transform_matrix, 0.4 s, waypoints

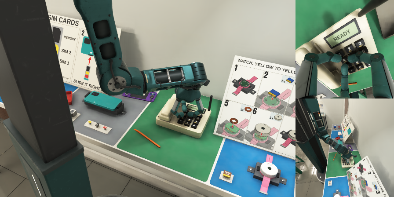R 393 -76 39, 0 0 -100, -64 -77 0, 19, tips 0 -18 136, 15 9 136, -15 9 136. Base. Camera -268 -554 734, 55 57 -61, 72 -69 0
matrix: 0.767 -0.641 0.003 0.393 -0.641 -0.767 0.002 -0.076 0.001 -0.003 -1.000 0.039; gripper: 0.019; thumb: 0.000 -0.018 0.136; index: 0.015 0.009 0.136; middle: -0.015 0.009 0.136
base: 0.000 0.000 0.000

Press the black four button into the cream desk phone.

matrix: 0.762 -0.648 0.002 0.392 -0.648 -0.762 0.002 -0.076 0.000 -0.002 -1.000 0.039; gripper: 0.035; thumb: 0.000 -0.027 0.137; index: 0.019 0.010 0.137; middle: -0.024 0.014 0.137
